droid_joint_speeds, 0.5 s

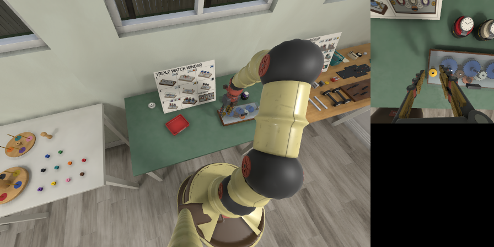R joints 15 11 38 96 0 35 150, 529 -134 87, 0 0 -100, 27 -96 0, 42. Torso joints 254. Base. Camera 42 184 886, 47 -4 -88, -9 -100 0

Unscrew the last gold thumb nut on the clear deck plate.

[0.00, 0.02, 0.01, -0.01, 0.00, -0.01, 0.17, 0.68, 0.000, 0.000, 0.000, 0.000]
